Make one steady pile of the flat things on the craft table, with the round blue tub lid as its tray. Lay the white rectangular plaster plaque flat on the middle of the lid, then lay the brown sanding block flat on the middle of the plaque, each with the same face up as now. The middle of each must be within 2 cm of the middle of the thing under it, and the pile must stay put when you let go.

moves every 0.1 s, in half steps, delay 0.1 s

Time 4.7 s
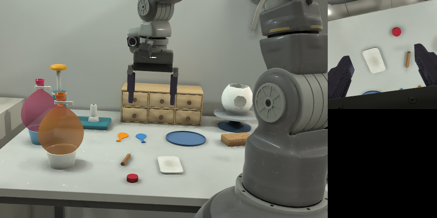C516 R495561475500600500400500502094e541451427

hold
R504506505
R508518512502498499500
R516536527
R521556540502496499500
R529574554502494501500
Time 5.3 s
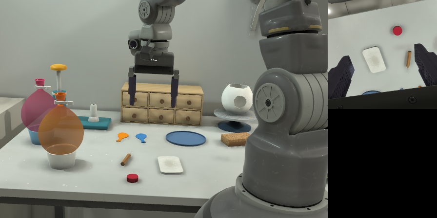C516 R496563477500600501400500501094e540451429

R534588563504494501500
R540596570504494501500
R540598570504494501500
R538600572504494501500
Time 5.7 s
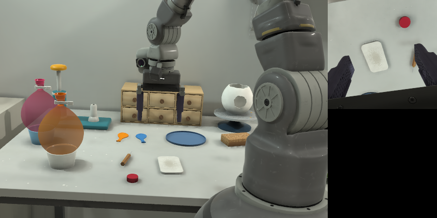C516 R501577487500600502400500498094e537457441

R540600572506494500500
R537598569506494500500
R536596563506494500500
R529590552504494501500
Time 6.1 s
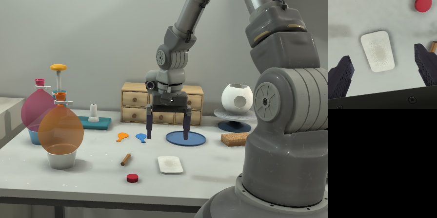C516 R507594499500600504400500494094e535466456

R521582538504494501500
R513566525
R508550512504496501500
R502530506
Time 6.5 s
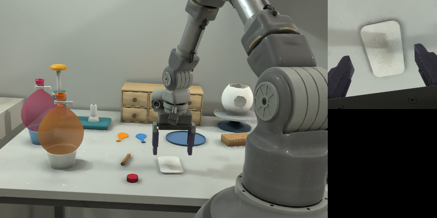C516 R511609507499600505400500491094e533477467

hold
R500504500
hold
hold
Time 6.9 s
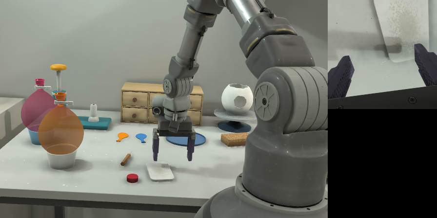C516 R512613507499600507401500490094e532479469

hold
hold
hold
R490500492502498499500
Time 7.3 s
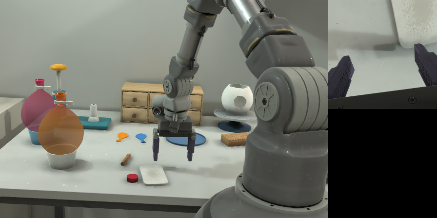C516 R512613507499600507401500490094e532479469

R479500483506494500500
R461500471509492502500
R448498462509490502500
R438500455509490502500
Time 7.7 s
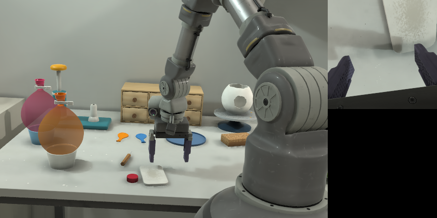C516 R508613504498599510401500487094e529479467

R438502455507492502488
R450514462
R468526475502498501500
R486534487
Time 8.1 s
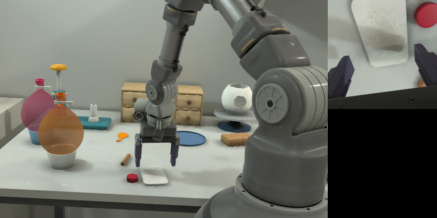C516 R498614497497599514402499483094e519478461

R495530495
R499518498
R500510500
hold
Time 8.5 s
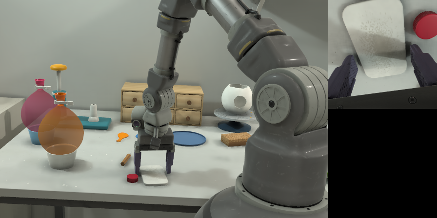C516 R497619496497599514402499482082e515481462

hold
hold
R499498498500500500478
hold
hold
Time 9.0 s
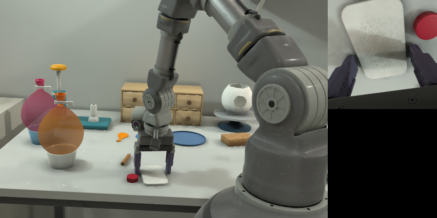C516 R497619496497599514402499482082e515482462

R500500500
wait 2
R500494500
R500482500
R500466500
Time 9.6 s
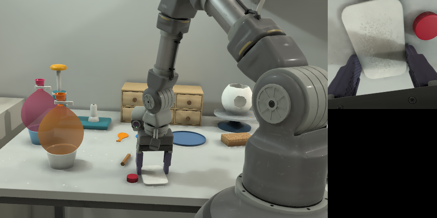C516 R497619496497599514402499482069e515482462

R500448500
R500444500
R502450499
R502468499
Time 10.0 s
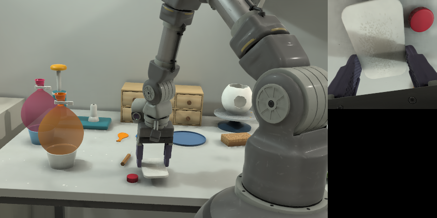C516 R497612496496599514402499482069e518476459

R500484500
hold
hold
R500498500
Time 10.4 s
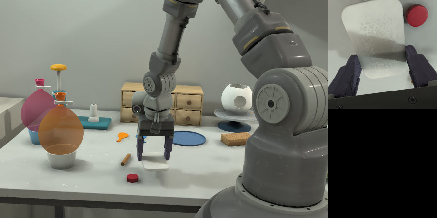C516 R497608496497599514402499482069e520474457

hold
R504498507500504500500
R508496523500510500500
R519494547500520500500
R529492575500532500500
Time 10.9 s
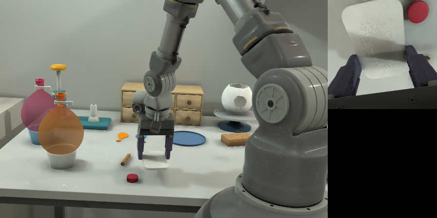C516 R498607498497599514401499486069e521474458

R539490597500540500500
R546488616500546500500
R549488626502546499500
R552492629502546499500
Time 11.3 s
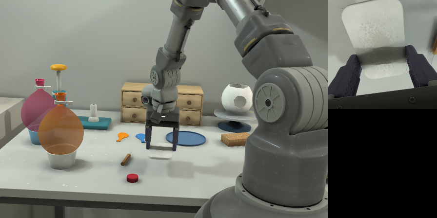C516 R504606515500599513400499509069e524477463

R550494629502546499500e525548553
R550498629502544499500e523556554
R552500629502546499500
R552506629502544501500
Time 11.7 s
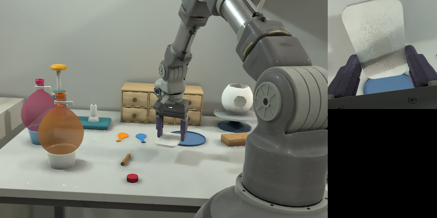C516 R512605537504599513406500535069e528485472

R549510628502546501500
R548516624502544501500
R544518615502546499500
R539516599502546499500
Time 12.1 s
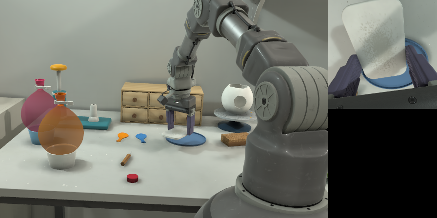C516 R521607558507599511419499559069e531499482

R532514578504542499500
R522510556504532499500
R512508536502520499500
R505504517502510499500
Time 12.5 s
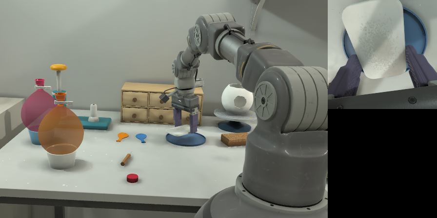C516 R526610571510599510435499576069e533516489

hold
hold
hold
R500498500
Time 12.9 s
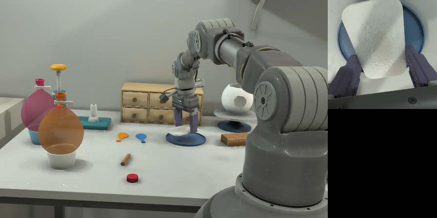C516 R526610573510599510437499578069e534520490

R507502504
R518512512
R523524516
R523536516
R513538511
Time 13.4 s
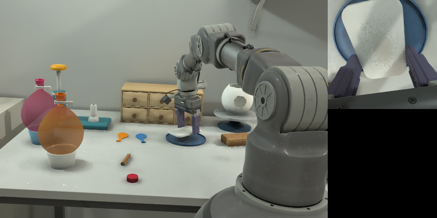C516 R529613574510599510437499578069e535523491

R508532506
R503522503
hold
R500504500500502500517
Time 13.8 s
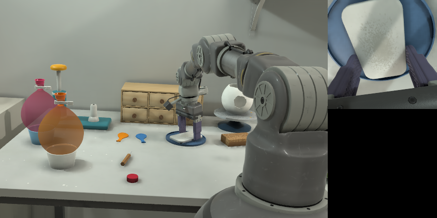C516 R530618576510599510437499577069e536529492

hold
R499500498
hold
hold
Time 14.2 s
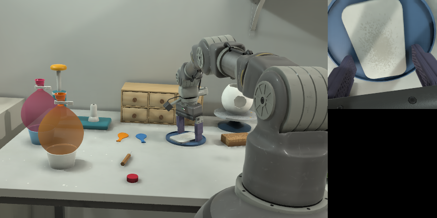C516 R530618576510599510437499578086e536530492

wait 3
R502484499
R504464499
R516436498498504501500
R535422492499508502500
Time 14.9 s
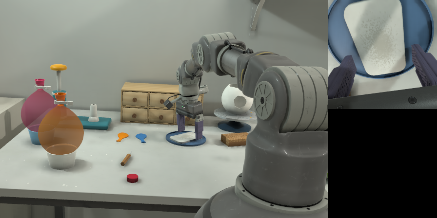C516 R531615576510599510437499578086e536528492

R569432487497516503500
R602452480497520505500
R624472476495522505500
R632480476495524505500
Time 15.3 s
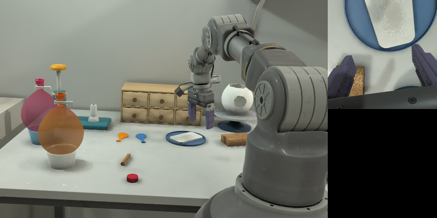C516 R543605574509599508445499583086e541517491

R631482477495524505500
R624488476495524505500
R604506480496524507500
R579524485498524507500
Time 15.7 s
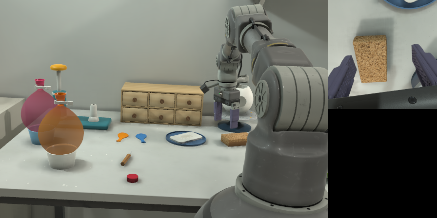C516 R564602570506600504457499590086e553510490

R545536492497520505500
R522536496499516502500
R508524498499510502500
hold
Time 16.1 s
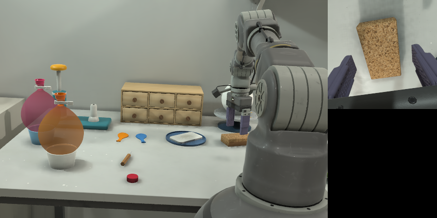C516 R572608568503600502468499595086e559513491

hold
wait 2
R504512501
R509526502
R511538503
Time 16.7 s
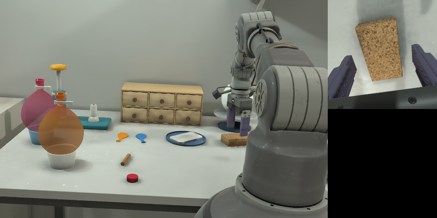C516 R573609568503600502469499595086e560514491

R509540504502500499500
R505534503
R502526501
R502514499
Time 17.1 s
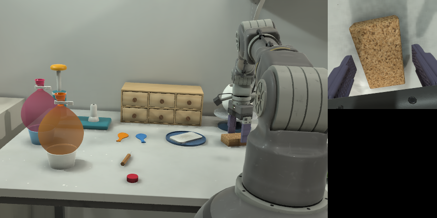C516 R574615569503600502469499595086e561519492

hold
hold
R500498500500500500466
hold
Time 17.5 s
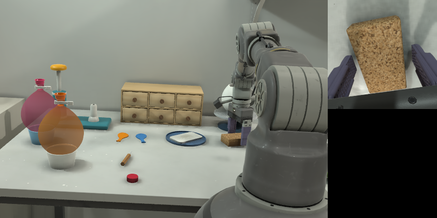C516 R575617569503600503469499595086e561520493

hold
hold
hold
R500500500
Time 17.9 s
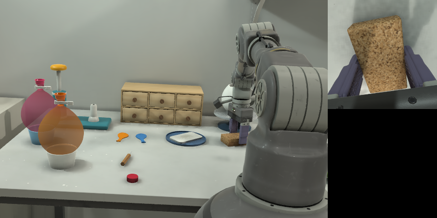C516 R575617569503600502469499595061e561521493

R500498500
R500488500
R500474500
R500456500
R499444498
R499448498
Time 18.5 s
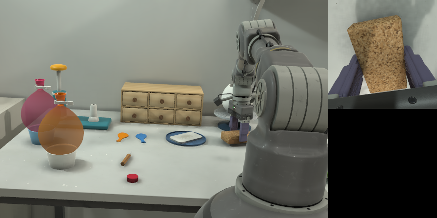C516 R575614569503600503469498595061e561518492

R500458500
R500476500
R500488500
hold
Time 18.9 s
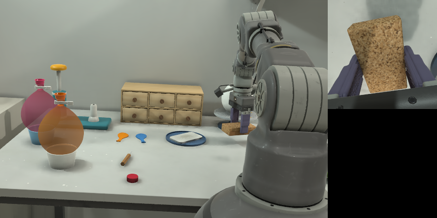C516 R575607569503600503469499595061e561513491

hold
hold
R485498500500496500500
R466498503500490500500
R435498505500484500500
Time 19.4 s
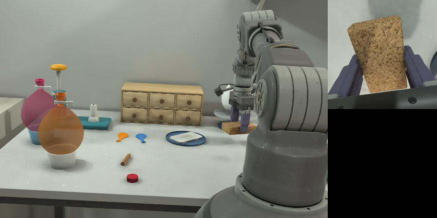C516 R574606569503600502469499595061e561513491

R410496506500480500500
R390496507500476500500
R376496509501476502500
R370496509501474502500
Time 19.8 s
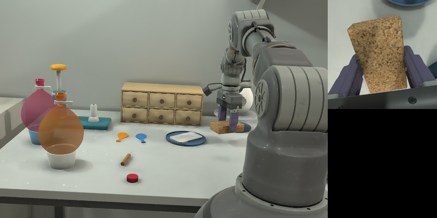C516 R561606570503600503459499591061e554513491

R374496508501476502500
R384498507500476500500
R396502508500476500500
R417518506500480500500
